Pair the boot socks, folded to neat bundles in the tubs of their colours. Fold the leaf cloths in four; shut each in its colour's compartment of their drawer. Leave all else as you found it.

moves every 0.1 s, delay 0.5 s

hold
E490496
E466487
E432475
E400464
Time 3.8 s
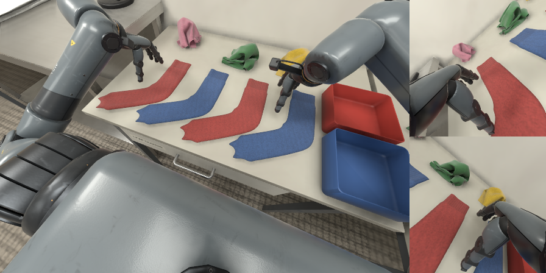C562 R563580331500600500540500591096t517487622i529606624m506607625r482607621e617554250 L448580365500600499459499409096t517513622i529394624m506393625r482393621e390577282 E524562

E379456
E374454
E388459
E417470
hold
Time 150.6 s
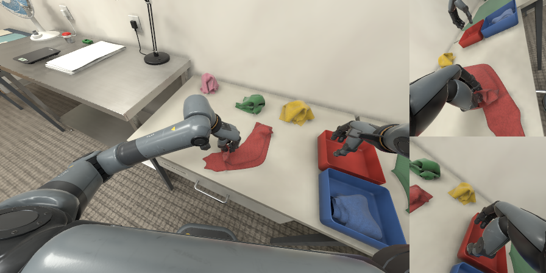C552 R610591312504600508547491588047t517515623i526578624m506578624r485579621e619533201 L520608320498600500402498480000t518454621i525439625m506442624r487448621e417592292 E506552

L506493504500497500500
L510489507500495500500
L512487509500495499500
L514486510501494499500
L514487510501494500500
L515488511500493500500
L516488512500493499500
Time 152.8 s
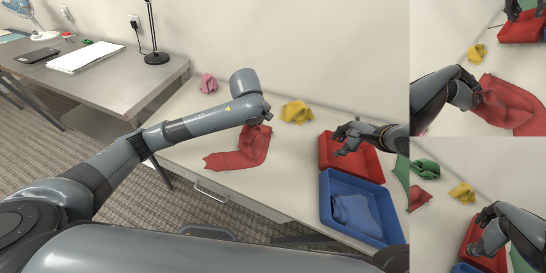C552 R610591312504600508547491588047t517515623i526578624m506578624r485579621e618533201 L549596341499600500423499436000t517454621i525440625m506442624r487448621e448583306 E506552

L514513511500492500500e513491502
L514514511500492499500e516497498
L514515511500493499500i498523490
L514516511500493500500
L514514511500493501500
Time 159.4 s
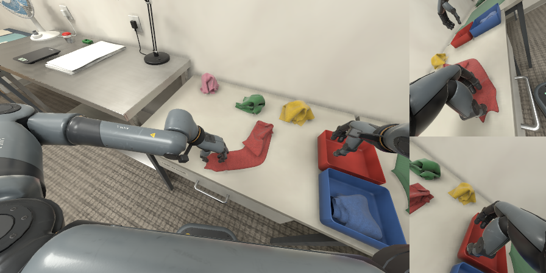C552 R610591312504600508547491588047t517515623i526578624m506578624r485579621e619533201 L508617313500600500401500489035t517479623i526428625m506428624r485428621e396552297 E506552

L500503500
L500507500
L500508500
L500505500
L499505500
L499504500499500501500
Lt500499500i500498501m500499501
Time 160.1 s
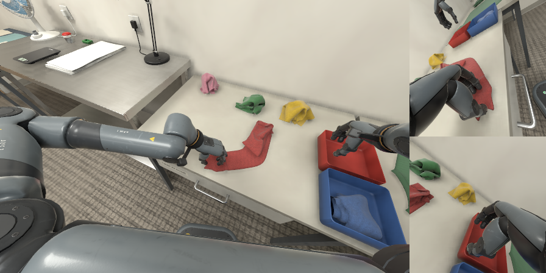C552 R610591312504600508547491588047t517515623i526578624m506578624r485579621e619533201 L507620312500600500401500489035t517479623i526428625m506428624r485428621e396554296 E506552

hold
L498504500500500501500m500498501
hold
L499504500
Li500498500
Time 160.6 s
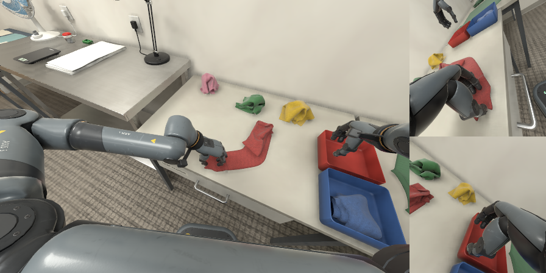C552 R610591312504600508547491588047t517515623i526578624m506578624r485579621e619533201 L507621312500600500401500490034t517479623i526429624m506429624r485428621e396555296 E506552

Lt500498500i500501500m500501500r500502500
Lt500494499i500504499r501507500
L500503500t501485497i499509498m500504499
L500503500t502474492i499515496m500508498
L500503500t504469488i499518495m500510497r500502500
L501503500t503476490i499515496m500509498r500503500
Lt502485493i499512496m500507498r500504500
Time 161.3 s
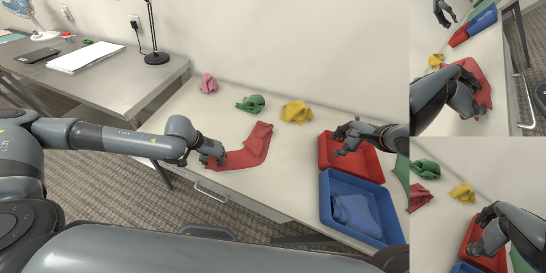C552 R610591312504600508547491588047t517515623i526578624m506578624r485579621e619533201 L507621312501600500401501490033t517478623i526429625m506429624r485428621e396555296 E506552

L501502500t502487494m500505499r500505500
L501503500t502489495i499512496m500505499r500505500
L501503501t502490496i499512497m500505500r500504500
L501503500t503487495i499512496r500503500
L501503500t503483493i499514495m500506499r500503500
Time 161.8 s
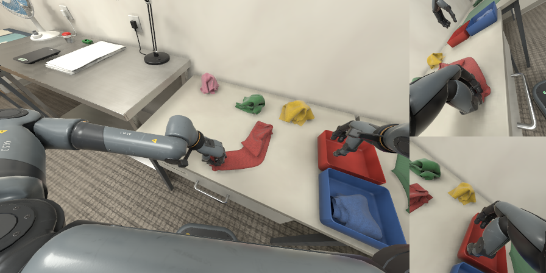C552 R610591312504600508547491588047t517515623i526578624m506578624r485579621e619533201 L508621312500600500401500490000t518454617i525441622m506438622r486436621e396556296 E506552

L501504501t504481491i499515494m500507498r500503500
L502503501t504480490i499516494r500503500
Lt504479489i499517493m500507497r500503500
L501503501t504479489i499516493m500508497
L501503500t504481490i499515493m500508497r500502500
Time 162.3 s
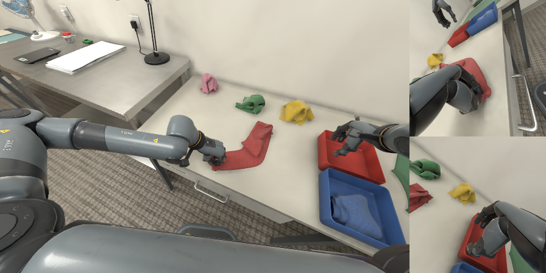C552 R610591312504600508547491588047t517515623i526578624m506578624r485579621e619533201 L508621312500600500401500490000t517455619i524444623m506442623r486442621e397556297 E506552

hold
Lt505480489i499516492r500502500
Li499517492m500508496
hold
hold
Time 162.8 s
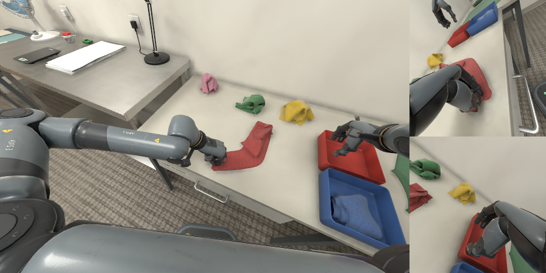C552 R610591312504600508547491588047t517515623i526578624m506578624r485579621e619533201 L509621312500600500401500490000t517451618i524447623m506444623r487446621e398556298 E506552

hold
L501498501
L501494502
L503490503
L505486504t505480489
L507485505500499500500
L508485506500497500500
L509486506500496500500i499518492
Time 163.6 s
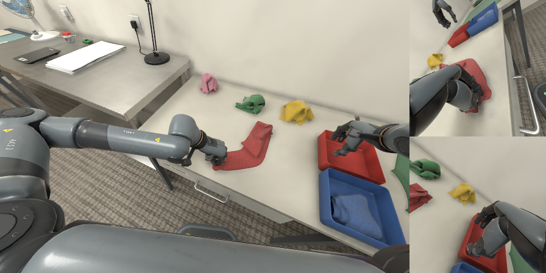C552 R610591312504600508547491588047t517515623i526578624m506578624r485579621e619533201 L510620313500600500401500490000t516450618i524446623m506445623r487449621e398556298 E506552

L509488506500495500500m500509496
L509490506500496500500r500501500
L509491506500497500500t505479488
L507493506500497500500i499518491m500509496
L505495504
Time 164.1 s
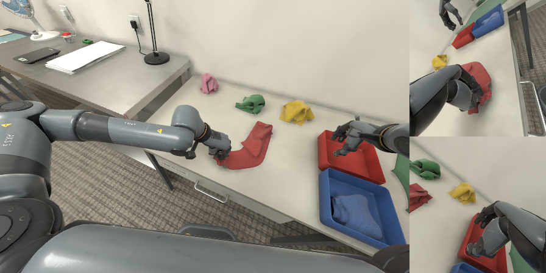C552 R610591312504600508547491588047t517515623i526578624m506578624r485579621e619533201 L513613315500600500401499487000t516450618i524446623m506445623r487449621e400553300 E506552

L503497502500499500500
hold
hold
hold
hold
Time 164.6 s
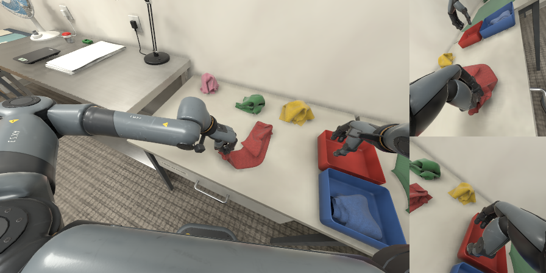C552 R610591312504600508547491588047t517515623i526578624m506578624r485579621e618533201 L517608318499600500402499480000t516450619i524447624m506445623r487450621e404553303 E506552

hold
L503496502500499500500
L506492505500497500500
L510488507500496500500
L514486509500495500500
L515486510500494500500
L515487511500494500500
L515487511501494500500
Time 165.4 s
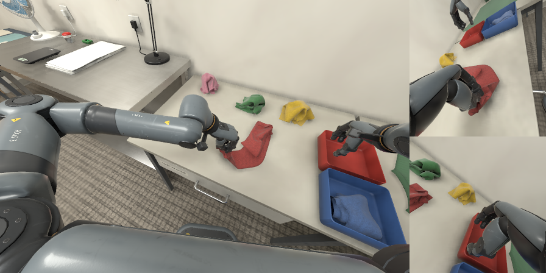C552 R610591312504600508547491588047t517515623i526578624m506578624r485579621e619533201 L519607319499600499402499479000t516450619i524447624m506445623r487450621e405552304 E506552

L515488511501494500500
L516488511500493499500
L516488511500492499500
L516488512500492500500e519493508
L516490513500492500500e518494507
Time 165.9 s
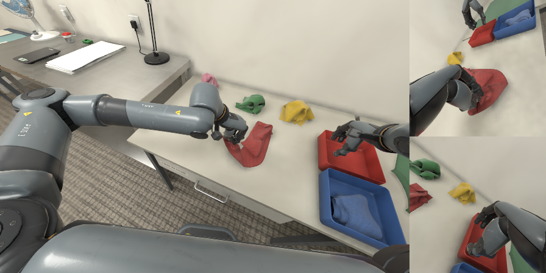C552 R610591312504600508547491588047t517515623i526578624m506578624r485579621e619533201 L526600324499600499405499469000t516450619i524447624m506445623r487450621e412551308 E506552

L517491513501492500500m500510496e520495507
L517494512501492500500
L517497512500492500500
L518500513499491501500t506478487i499518491r500501500
L518503514499491501500
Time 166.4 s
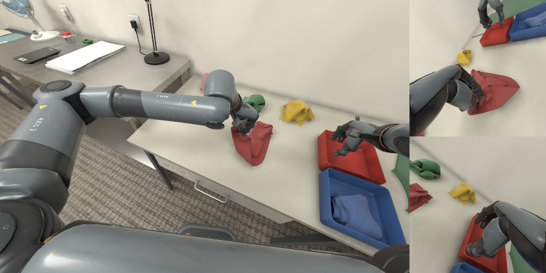C552 R610591312504600508547491588047t517515623i526578624m506578624r485579621e619533201 L535593331500600499410499456000t515451619i524447624m506445623r487450621e421549312 E506552

L518504514499491501500
L518505514499491501500
L517507513500491501500
L517508513500491501500
L517508513499491502500
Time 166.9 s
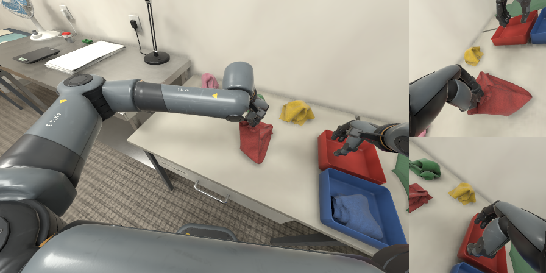C552 R610591312504600508547491588047t517515623i526578624m506578624r485579621e619533201 L544592338498600498418497442000t515451619i524447624m506445624r487450621e432547316 E506552

L516509512498492502500
L515510511498492501500
L515512511498492501500
L515513511499493502500
L515514511498493502500
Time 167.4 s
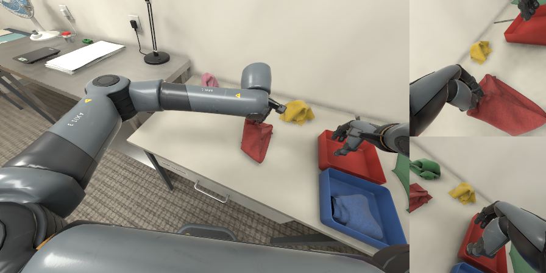C552 R610591312504600508547491588047t517515623i526578624m506578624r485579621e619533201 L554595345496600496429494430000t515451619i524448623m506445624r487451621e445548317 E506552

L514514511498493502500
L514515511498493502500
L515514511498493502500
L514513510497494501500
L511511508497496501500
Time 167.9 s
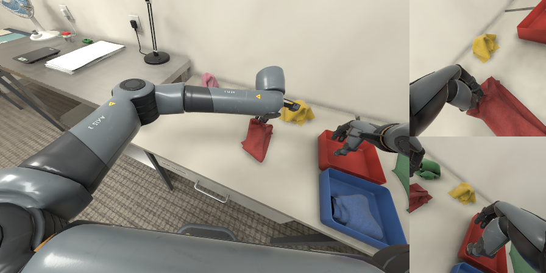C552 R610591312504600508547491588047t517515623i526578624m506578624r485579621e619533201 L562601351493599491440489421000t515451619i524448623m506445624r487451621e459550316 E506552

L508508507498497501500
L506505505498497501500
L503503503
hold
hold
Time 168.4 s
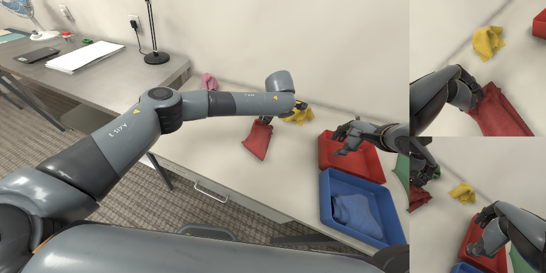C552 R610591312504600508547491588047t517515623i526578624m506578624r485579621e618533201 L569609356491598484451481415000t515451619i524448623m506445624r487451621e474552311 E506552

hold
hold
L501501501t506479489i499517492e502495499
L502502503501500500500t505488495i499510496m500505498r500497500e503493498
L503502506502500500500t503508502i500496500m500495500r499492500e506495497
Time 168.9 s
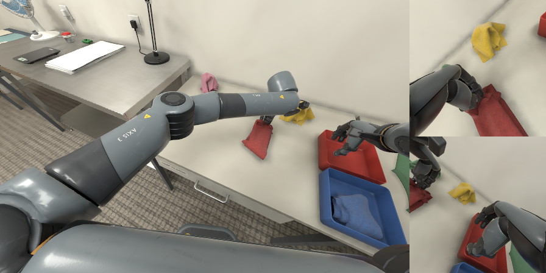C552 R610591312504600508547491588047t517515623i526578624m506578624r485579621e618533201 L571611358491598481454479414000t515451619i524448623m506445624r487451621e481553307 E506552

L503503508503500499500t502513504i500495501m500497501e507497498
L505502511504500498500t502520505i501490501m500491501r499489500e508496496
L506502513505500498500t501511503i500496501m500497501r500495500e511496494
L506502513505500497500t500510501i501493500m500493500r499492500e510498495
L506501511505500497500t500501500i500499500m500499500r500498500e506498496
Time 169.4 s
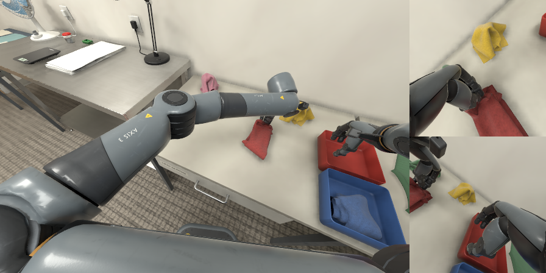C552 R610591312504600508547491588047t517515623i526578624m506578624r485579621e619533201 L572612359491598482454480414000t515451619i524447624m506445624r487449621e482552307 E506552

L503499506504500498500t500506500i501494500m500494500r499494500e500496500
L499497503504500498500t500501500i500498500m500499500r500499500e492494506
L496493502503500498500t500506500i501493500m500494500r499494500
L496491500502500498500t500501500i500499500m500499500r500499500
L495487500502500499500t500506500i500495500m500495500r500495500
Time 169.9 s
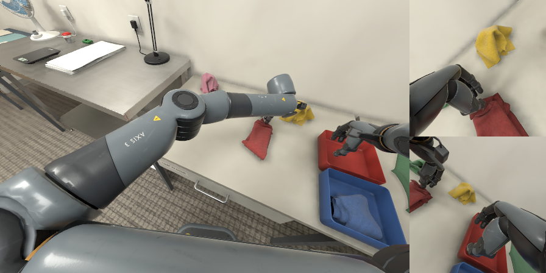C552 R610591312504600508547491588047t517515623i526578624m506578624r485579621e618533201 L575613366494599489453488413016t517470624i525437625m506437625r486437621e487550304 E506552

L495484501503500499500t500502500i500499500m500499500r500499500
L495484501t500504500i500496500m500496500r500496500
L495485500502500499500
L495487500
Re500501500 L496490500501500499500e493491503
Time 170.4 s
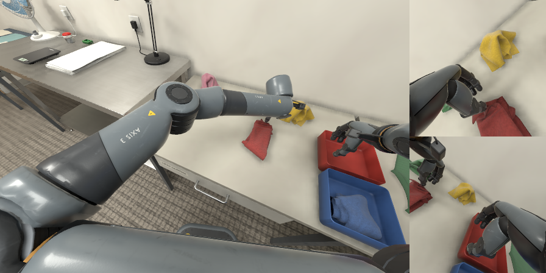C552 R610592312504600508547491588047t517515623i526578624m506578624r485579621e619533201 L574611367497600495453495412026t517474624i525432625m506432625r486432621e484548307 E506552

L498494500
hold
hold
hold
L491496502500501500500
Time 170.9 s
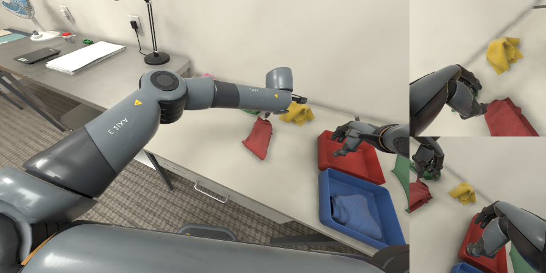C552 R610592312504600508547491588047t517515623i526578624m506578624r485579621e619533201 L572603367499600499453499412034t517478624i526428625m506428625r485428621e477543310 E506552

L480492504500502500500
L470489506500502500500
L463487507499503500500
L460487507499503500500e459486508
L460488506499503500500
L461490505500503500500
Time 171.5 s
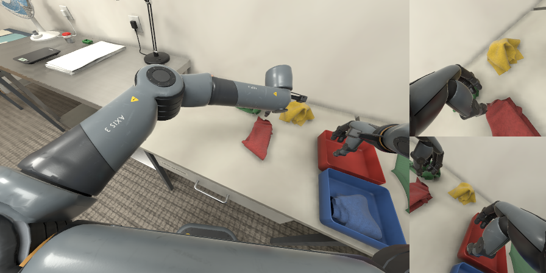C552 R610591312504600508547491588047t517515623i526578624m506578624r485579621e618533201 L570601368499600500452499412034t517478624i526428625m506428625r485427621e474540311 E506552

L460493505500503500500
L460496505499503500500
L460497504499503501500e465492496
L460498503
L460499502500502500500
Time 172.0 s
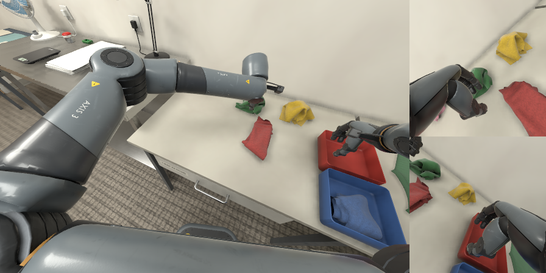C552 R610591312504600508547491588047t517515623i526578624m506578624r485579621e619533201 L552595371500600500448499415034t517478624i526428625m506428625r485427621e454534316 E506552

L459499501
L458499501499502500500
L459499501e468494487
L459499500499502500500
L459498499500502501500
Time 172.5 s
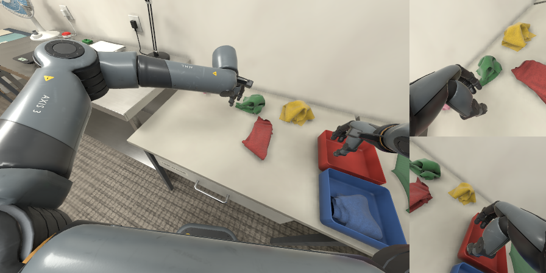C552 R610591312504600508547491588047t517515623i526578624m506578624r485579621e619533201 L530592374499600500444499417034t517478624i526428625m506428625r485427621e434531315 E506552

L459499498500502501500
L463500498
L467500498499501500500
L475500498499502500500
L482500499
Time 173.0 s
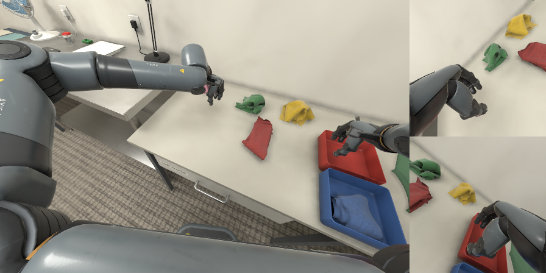C552 R610591312504600508547491588047t517515623i526578624m506578624r485579621e619533201 L508591374500600499441500419034t517478624i526428625m506428625r485427621e415529309 E506552

L490500499e495496495
hold
L500500500
hold
R499500500500501500500
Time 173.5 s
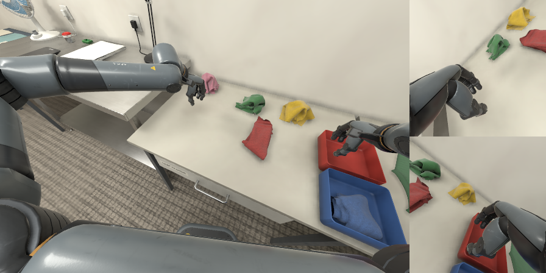C552 R610591312504600508547491588047t517515623i526578624m506578624r485579621e619533201 L489591373500600499438499421034t517478624i526428625m506428625r485427621e402529300 E506552

R492500502500502500500
R483500505501502499500
R474501509501504499500
R468502511501505499500
R466503511501505499500
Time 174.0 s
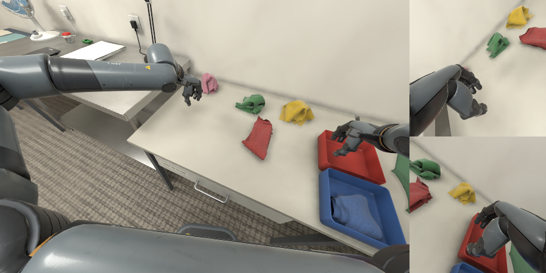C552 R610591312504600508547491588047t517515623i526578624m506578624r485579621e618533201 L486591373499600499438499422034t517478624i526428625m506428625r485427621e401528299 E506552

R467505510501505499500
R467505509501505499500
R468506509501506499500
R468507508501506500500
R469508508500505500500e490481552
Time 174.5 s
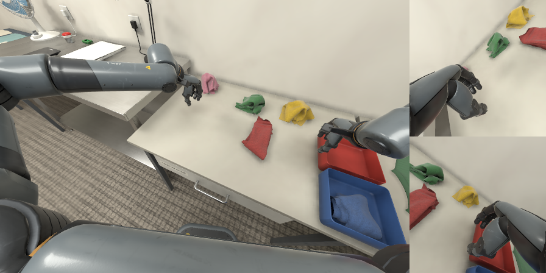C552 R598592316506599509553489584047t517515623i526578624m506578624r485579621e622528211 L486591373499600499438499422034t517478624i526428625m506428625r485427621e401528299 E506552

R470508508500505499500
R471508507501505499500
R470510506502505499500
R470511506502505499500
R469514507502505498500
